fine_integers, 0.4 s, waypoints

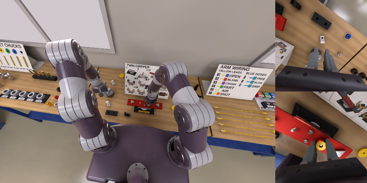R 393 -39 90, 0 0 -100, 66 -75 0, 29. L 371 329 182, 0 0 -100, -36 93 0, 19. Base. Head 8 57. Camera 11 11 854, 54 8 -84, 14 -99 0
39325,-3886,8985,29381,11063,-42,2891,37076,32901,18226,-5762,30877,-34,1947,0,0,0,1452,9980

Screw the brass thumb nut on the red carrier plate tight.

39424,-3815,9013,29270,11304,1,3991,37092,32944,18208,-5762,30876,-26,1947,17,-4,5,1452,9980
